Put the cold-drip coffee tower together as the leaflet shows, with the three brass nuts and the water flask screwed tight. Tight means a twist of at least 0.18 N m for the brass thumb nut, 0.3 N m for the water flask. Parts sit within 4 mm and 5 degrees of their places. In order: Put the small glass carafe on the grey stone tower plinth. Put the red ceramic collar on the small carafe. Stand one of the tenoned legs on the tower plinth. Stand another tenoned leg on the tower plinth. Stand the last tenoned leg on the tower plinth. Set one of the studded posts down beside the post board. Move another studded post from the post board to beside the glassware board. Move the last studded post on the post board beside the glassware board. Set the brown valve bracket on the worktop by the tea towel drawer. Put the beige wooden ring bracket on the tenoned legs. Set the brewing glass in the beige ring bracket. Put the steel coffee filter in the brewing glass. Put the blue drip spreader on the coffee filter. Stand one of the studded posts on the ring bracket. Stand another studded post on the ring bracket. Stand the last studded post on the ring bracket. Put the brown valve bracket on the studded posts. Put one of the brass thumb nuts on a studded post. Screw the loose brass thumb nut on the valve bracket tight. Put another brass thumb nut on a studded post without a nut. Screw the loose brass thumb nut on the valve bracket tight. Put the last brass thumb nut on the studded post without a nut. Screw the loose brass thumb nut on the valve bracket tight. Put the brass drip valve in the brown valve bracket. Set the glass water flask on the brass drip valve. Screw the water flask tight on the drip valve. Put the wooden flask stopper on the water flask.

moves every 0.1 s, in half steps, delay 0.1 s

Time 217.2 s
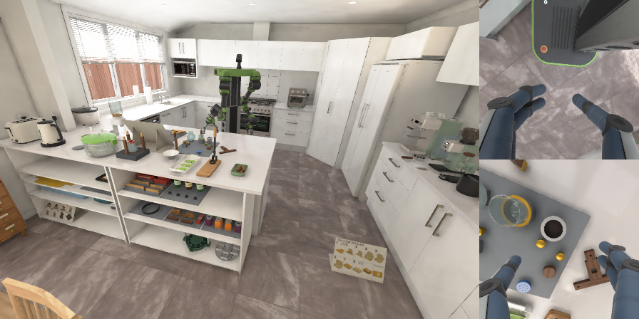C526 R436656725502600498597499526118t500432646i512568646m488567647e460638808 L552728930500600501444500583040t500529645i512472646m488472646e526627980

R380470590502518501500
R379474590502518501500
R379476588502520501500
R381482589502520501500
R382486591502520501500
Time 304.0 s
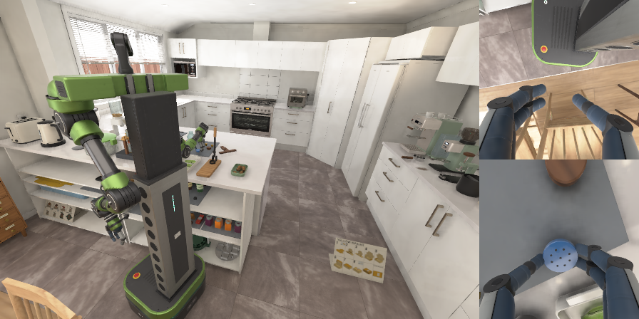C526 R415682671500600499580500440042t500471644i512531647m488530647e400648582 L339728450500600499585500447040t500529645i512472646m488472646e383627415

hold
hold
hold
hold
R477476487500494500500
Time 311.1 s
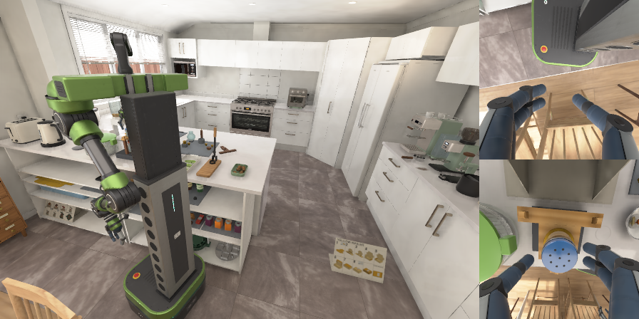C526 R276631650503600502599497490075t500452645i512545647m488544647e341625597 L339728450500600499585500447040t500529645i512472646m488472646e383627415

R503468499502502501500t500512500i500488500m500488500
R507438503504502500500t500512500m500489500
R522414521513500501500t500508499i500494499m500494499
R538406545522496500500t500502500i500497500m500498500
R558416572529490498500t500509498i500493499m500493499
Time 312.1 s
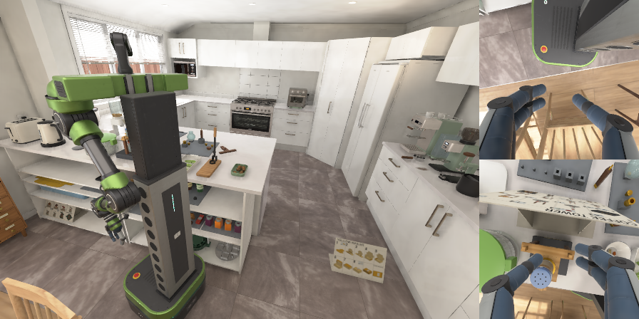C526 R292611670502597524600498500049t500466645i512532646m488533647e343618608 L339728450500600499585500447040t500529645i512472646m488472646e383627415

R593504603529476503500
R595510602527476502500
R595516602526478504500
R595522602526478504500
R595530602528478507500
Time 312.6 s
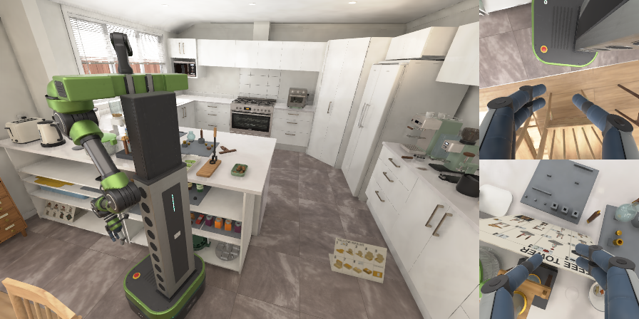C526 R309612691495591542599498516050t500466645i512533646m488533647e355620614 L339728450500600499585500447040t500529645i512472646m488472646e383627415

R596538600528478507500
R595544598527478508500
R592550594527478508500
R589560591526478510500
R588568587528478511500
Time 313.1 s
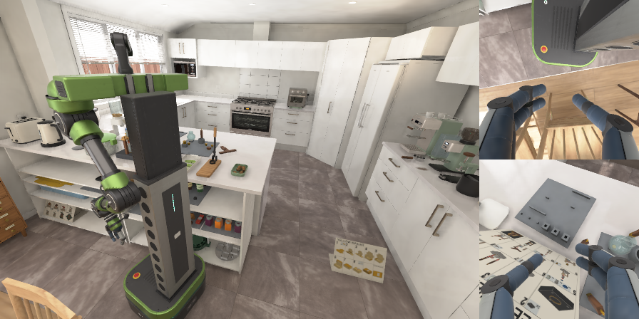C526 R327621712484582555595498530050t500466645i512533646m488533647e369623617 L339728450500600499585500447040t500529645i512472646m488472646e383627415

R584576581529480514500
R580582575529480514500
R572592563531480514500
R563598553528480515500
R548590536525484514500
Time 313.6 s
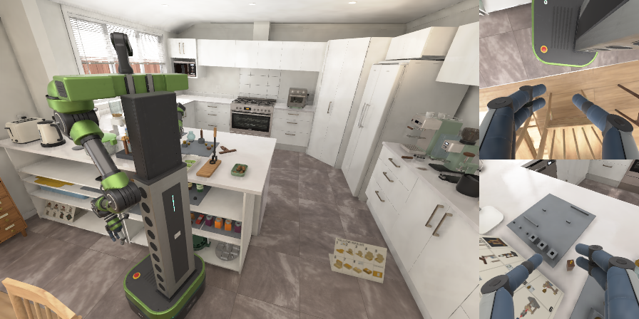C526 R342636727469568566590499543050t500466645i512533646m488533647e382625617 L339728450500600499585500447040t500529645i512472646m488472646e383627415

R530572523520488510500
R515550510514492508500
R505534504511496504500
R502520501
R502510501
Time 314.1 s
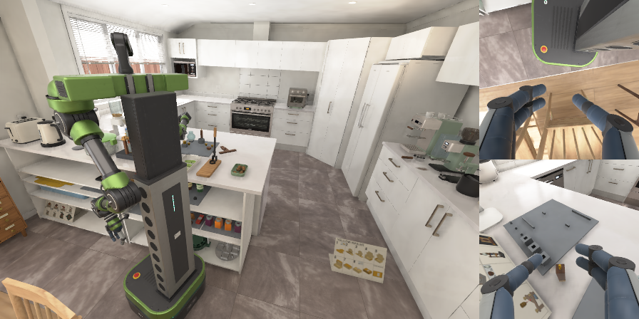C526 R347649732460558571587500550050t500466645i512533646m488533647e387627616 L339728450500600499585500447040t500529645i512472646m488472646e383627415

hold
R501502498500498500500
hold
hold
hold
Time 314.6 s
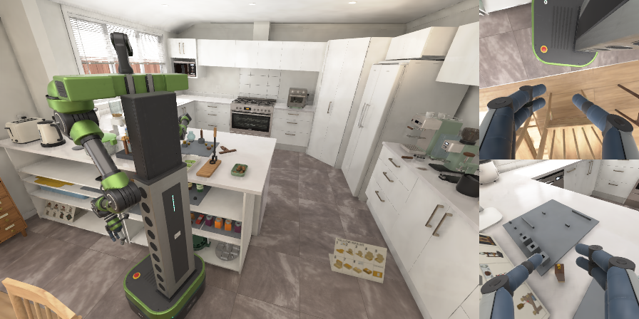C526 R347650732459557571586499550050t500466645i512533646m488533647e387627615 L339728450500600499585500447040t500529645i512472646m488472646e383627415

hold
hold
R499496497
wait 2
R497518497500502500500
R494542498499504502500
R493564497
R494570498
R498572499
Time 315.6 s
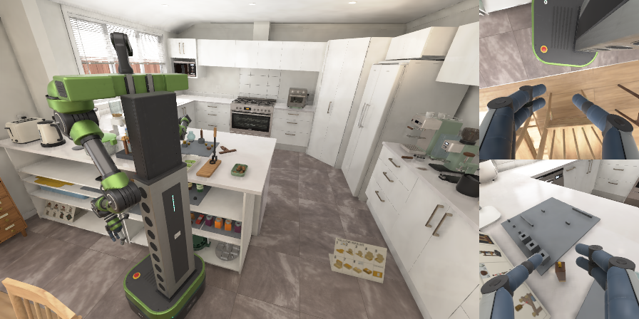C526 R347655732460557571587500549050t500466645i512533646m488533647e387627615 L339728450500600499585500447040t500529645i512472646m488472646e383627415

R501568498
R501560498
R501548496
R501530498
hold
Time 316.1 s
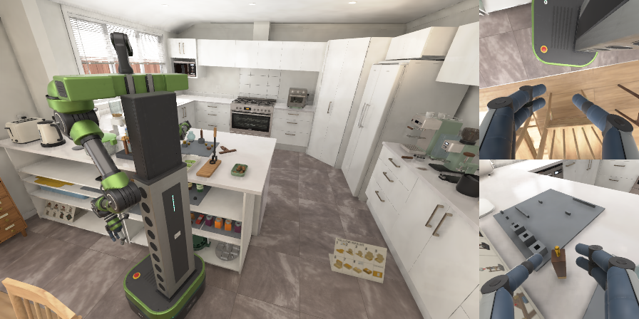C526 R346668732460557571587500549050t500466645i512533646m488533647e386627615 L339728450500600499585500447040t500529645i512472646m488472646e383627415

hold
Rt500504500i500496500m500495499
Ri500495500
Rt500504500i500495500m500495500
Rt500504500i500495500m500496500
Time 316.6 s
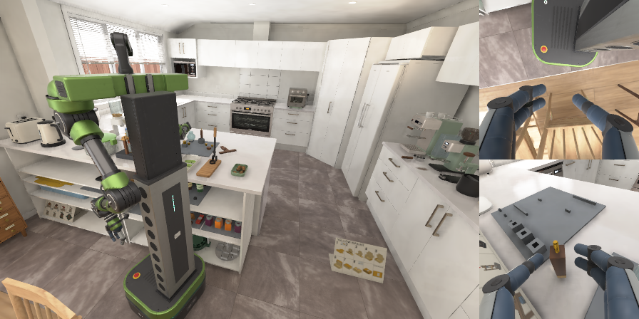C526 R346670733460557571587500549044t500469645i512530646m488530646e386627616 L339728450500600499585500447040t500529645i512472646m488472646e383627415

Rt500504500i500495500m500496500
Rt500504500i500495500m500496500
Rt500504500i500495500m500496500
Rt500504500i500495500m500496500
Rt500504500i500495500m500496500
